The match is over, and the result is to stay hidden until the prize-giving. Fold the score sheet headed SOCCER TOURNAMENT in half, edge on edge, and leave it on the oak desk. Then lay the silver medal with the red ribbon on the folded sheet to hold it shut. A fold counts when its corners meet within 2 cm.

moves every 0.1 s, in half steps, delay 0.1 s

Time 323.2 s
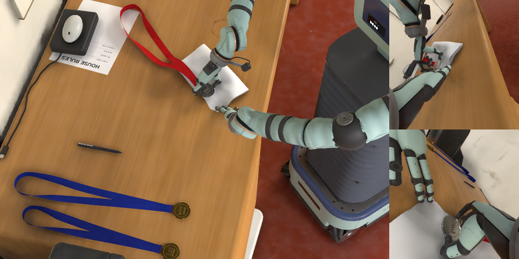C560 R490870503494600497415494448027t513513591i513568592m505538553e535813586 L509873467495599490544493410025t547413563i523379581m504371585e578794421

R509450492504500493500
R517454483504500493500
R529466472504500495500
R533486467504500495500
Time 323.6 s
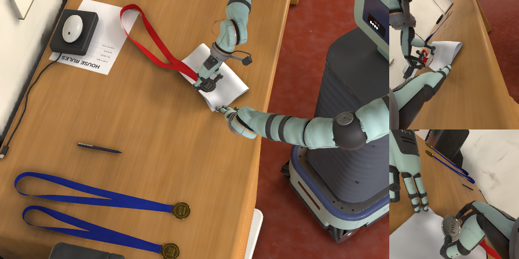C560 R493860500499600499414498448027t513513591i513568592m505538553e531809584 L509873467495599490544493410025t547413563i523379581m504371586e578794421

R526506472
R517514483
R508506494
hold
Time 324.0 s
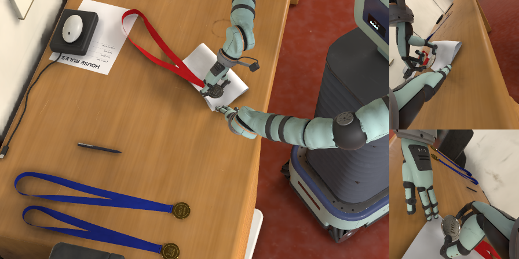C560 R497861495500600500414500448027t513513591i513568592m505538553e531813581 L509873467495599490544493410025t547413563i523379581m504371585e578794421

R503496500
hold
hold
R505510497501500498500
R507524495e499508489
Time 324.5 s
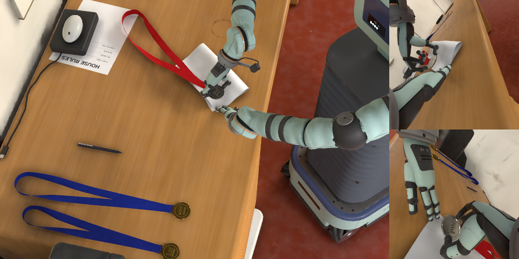C560 R497862495501600500414501448027t513513591i513568592m505538553e531813581 L509873467495599490544493410025t547413563i523379581m504371586e578794421

R505526494501500498500 Lm501503503
R504524495
R504520498
R503514500
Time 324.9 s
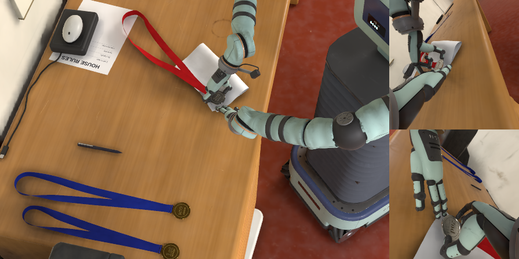C560 R498868494502600501414502448027t513513591i513568592m505538553e532815579 L509873467495599490544493410025t547413563i523379581m504371585e578794421

R503512500
R503510500
hold
hold
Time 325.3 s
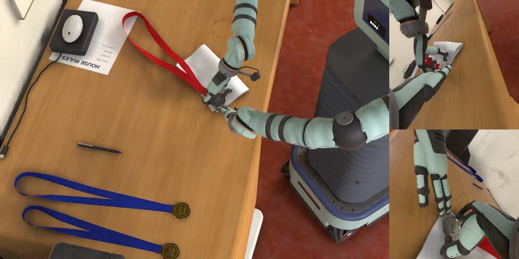C560 R498871494502600501414502448027t513513591i513568592m505538553e533817579 L509873467495599490544493410025t547413563i523379581m504371586e578794421

hold
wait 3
Lm501502503
hold
hold
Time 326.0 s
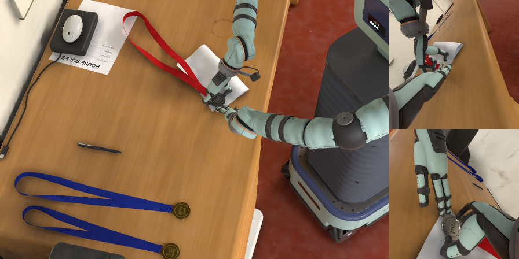C560 R498871494502600501414502448027t513513591i513568592m505538553e533817579 L509873466495599490544493410025t547413563i523379581m504371586e578794421

Lm501503503
hold
hold
Lm501502502
Rt500507498i501492498
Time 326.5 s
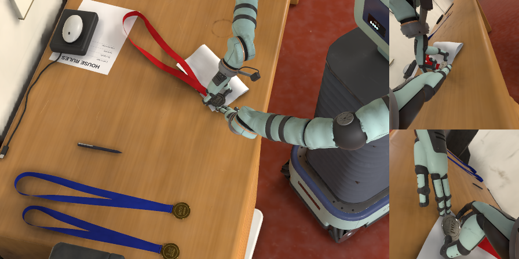C560 R498871494502600501414502448027t513513591i513568592m505538553e533817579 L509873467495599490544494410025t547413563i523379581m504371586e578794421

R503498500t500501500i500499500
Rt500499500i500501500
Rt499498500i500502500
Rt499497501i500503502
Rt500497502i500503503
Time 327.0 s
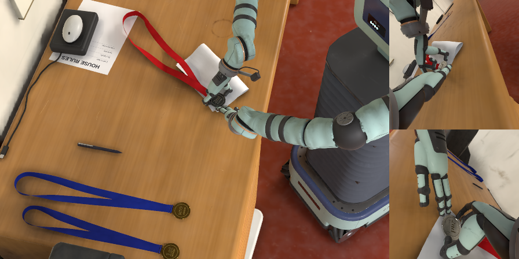C560 R498871494502600501415502448029t513512591i513569592m505538553e533817579 L509873467495599490544493410025t547413563i523379581m504371585e578794421

Rt500493505i500504505m500499503
Rt500493504i500502502m500500505
Rt500493503m500500505
Ri500502500m500500505
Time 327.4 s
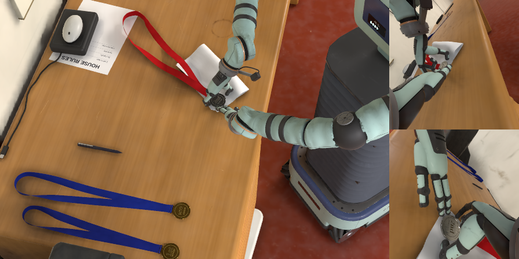C560 R498871494502600501414502448037t513506596i513573596m505537558e533817579 L509873467495599490544493410025t547413563i523379581m504371585e578794421

Rt500496501i500501500m500499504
Rt500496501
R503496500m500500502
R503494500t500497500 Lm499503503
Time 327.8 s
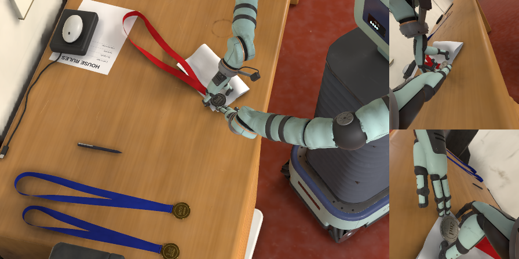C560 R498871494502600501414502448039t513504596i513574596m505536562e532817579 L509873467495599490544493410025t547413563i523379581m505371585e578794421

R502492501
R502490501t500499499
R503484500t500501499
R501474498t500502499 Lm499503504
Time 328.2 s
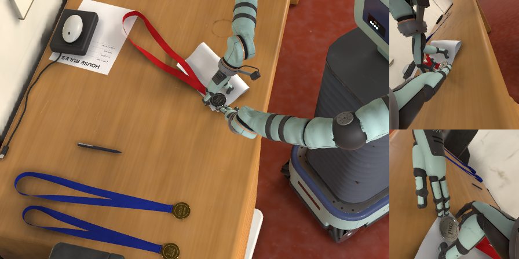C560 R498869494502600501415502448040t513502596i513574596m505537562e532816579 L509873467495599490543493410025t547413563i523379581m504371585e578794421

R501464498t500503499
R500452500500498500500
R491446508500494500500
R476442522500486500500 Lm498503503
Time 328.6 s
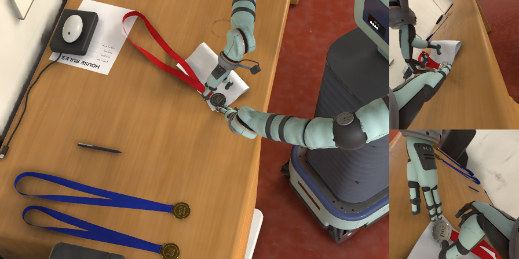C560 R497860495502600501416502446038t513505595i513574596m505537562e530811581 L509873467495599490543493410025t547413563i523379581m504371586e578794421

R462444533500476500500 L503496500
R451452543499468502500 L503486497
R443460549497466500500 L504476493m499503503
R442462550497466500500 L505470488m500500499
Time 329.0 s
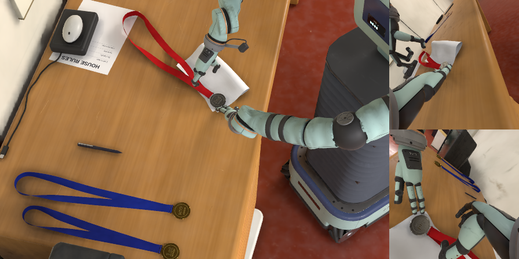C560 R488851503501600501427501431037t513505595i513574596m505537562e528800587 L509872466495599490543493410024t547413563i523379581m503373588e577793420

R440466549499466502500 L504466480m501498498
R439476548502466501500 L500464466499498504500m501497497
R437488547500464500500 L490466453496494507500
R434498544499464502500 L479472435491490514500e505472475
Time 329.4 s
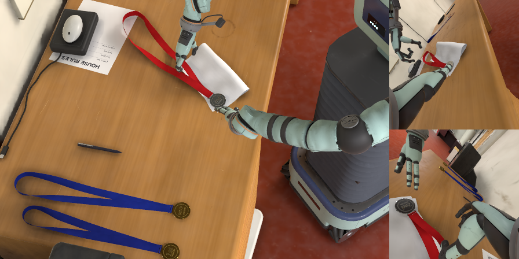C560 R474845514501600501447501415037t513505595i513574596m505537562e528789592 L508865460493599489545493411025t547413563i523379581m503372586e578788415

R433506543499464502500 L468478423489486519500e505472478
R433510543502464501500 L463478417486484522500
R436510543502466501500 L468480429488486521500
R437510541500466503500 L485488462
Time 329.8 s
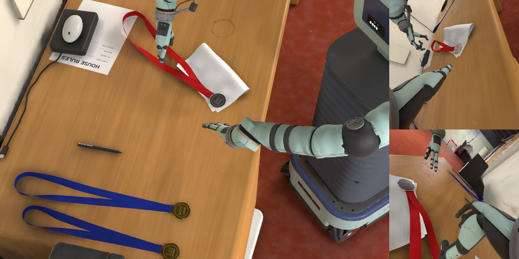C560 R457848525501600500475500403037t513505595i513574596m505537562e523795583 L499860442479595478556493418025t547413563i523379581m503371586e580781408

R450508531500472503500
R477502515502484501500
hold
hold
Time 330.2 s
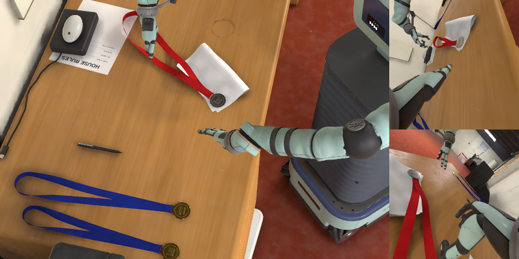C560 R449849529501600499489499401037t513505595i513574596m505537562e519796573 L499860440479595477557493418025t547413563i523379581m503371586e580780408

hold
hold
hold
R504496498
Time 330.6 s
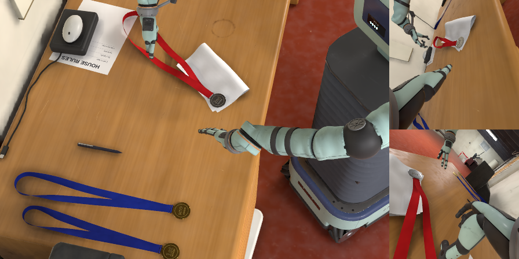C560 R449849529500600500489500401037t513505595i513574596m505537562e519796573 L499860440479595477557493418025t547413563i523379581m503371586e580780408

hold
hold
hold
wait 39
R514474514500508500500 L518472500
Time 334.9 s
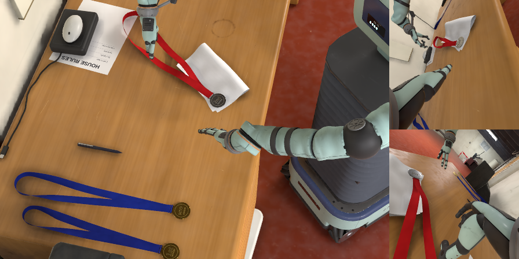C560 R450849529500600500489500401037t513505595i513574596m505537562e519796573 L499860440479595477557493418025t547413563i523379581m503371586e580780408

R525452529500516500500 L535448498
R535438540500518500500 L545434499499500502500
R536434544500520500500 L550428500e515412482
R536432544498522499500 L551426498e520412485
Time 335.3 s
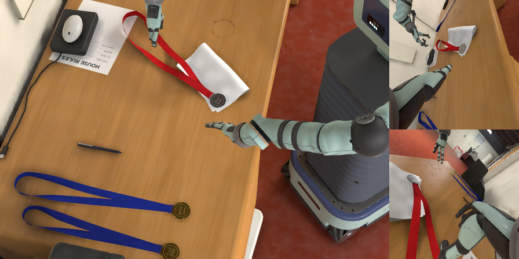C560 R454839536500600500477500403037t513505595i513574596m505537562e524791585 L505849440477595477557493418025t547413563i523379581m503371586e582768403

R538434542498522499500 L550428500e524424487
R533440538500520500500 L545436499e527432489
R528446532498516499500 L541444498
R519468518500508497500 L526466501
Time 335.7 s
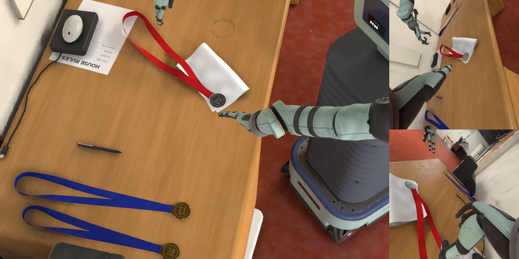C560 R461826545499600500462500407037t513505595i513574596m505537562e532778599 L515835440477595477557494418025t547413563i523379581m503371586e587749401

R508488506 L510488501
R500496500
R501496498500500500500
hold
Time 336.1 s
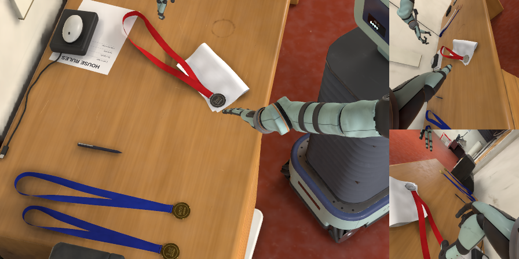C560 R462824546500600500460500408037t513505595i513574596m505537562e534774601 L517832440478595477557493418025t547413563i523379581m503371586e589745400

hold
hold
hold
hold
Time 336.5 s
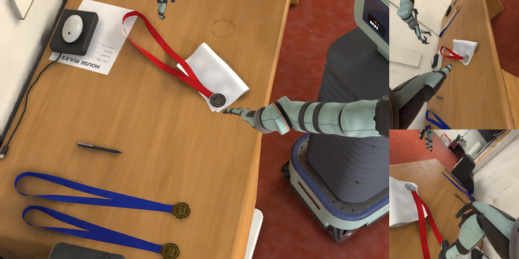C560 R463824546500600500460500408037t513505595i513574596m505537562e535774601 L517832440478595477557493418025t547413563i523379581m503371586e589745400

hold
hold
hold
hold
hold
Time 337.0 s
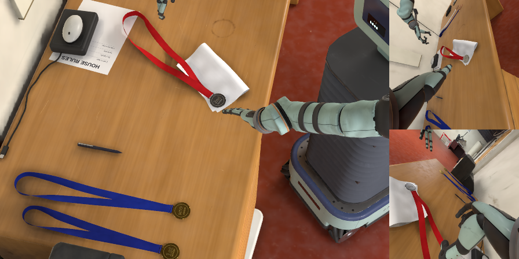C560 R463824546500600500460500408037t513505595i513574596m505537562e535774601 L517832440478595477557493418025t547413563i523379581m503371586e589745400

hold
hold
hold
hold
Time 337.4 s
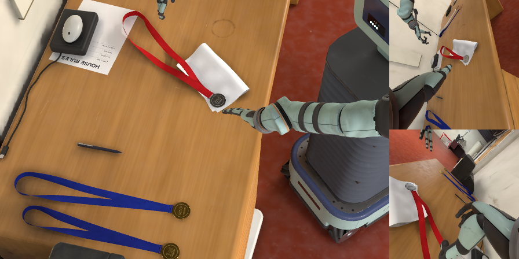C560 R463824546500600500460500408037t513505595i513574596m505537562e535774601 L517832440478595477557493418025t547413563i523379581m503371586e589745400

done
